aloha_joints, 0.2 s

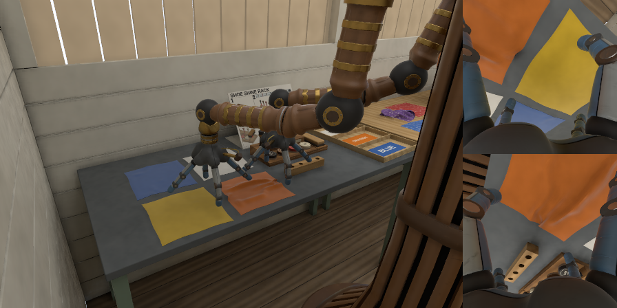R joints -36 13 -11 70 2 -83 60, 474 139 68, 0 -1 -100, 97 -24 0, 178, tips 0 -99 179, 143 0 160, 0 99 179, -146 0 157. L joints 12 -1 12 88 0 -86 -38, 482 429 71, 0 0 -100, -97 24 0, 176, tips 0 97 179, 143 0 160, 0 -98 179, -146 0 158. Torso joints 693. Base. Camera -364 844 640, 78 -46 -42, -51 -86 -1
[0.216, -0.022, 0.213, 1.529, 0.001, -1.507, -0.670, 0.90, 0.000, 0.097, 0.179, 0.143, 0.000, 0.160, 0.000, -0.098, 0.179, -0.146, 0.000, 0.158, -0.633, 0.229, -0.184, 1.221, 0.034, -1.448, 1.048, 0.91, 0.000, -0.099, 0.179, 0.143, 0.000, 0.160, 0.000, 0.099, 0.179, -0.146, 0.000, 0.157, 0.693, 0.000, 0.000, 0.000]

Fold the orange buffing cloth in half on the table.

[0.205, -0.031, 0.201, 1.531, 0.003, -1.502, -0.659, 0.83, 0.000, 0.092, 0.179, 0.146, 0.000, 0.158, 0.000, -0.087, 0.179, -0.146, 0.000, 0.158, -0.640, 0.235, -0.184, 1.200, 0.036, -1.435, 1.070, 0.84, 0.000, -0.093, 0.179, 0.146, 0.000, 0.157, 0.000, 0.088, 0.179, -0.145, 0.000, 0.158, 0.693, 0.000, 0.000, 0.000]
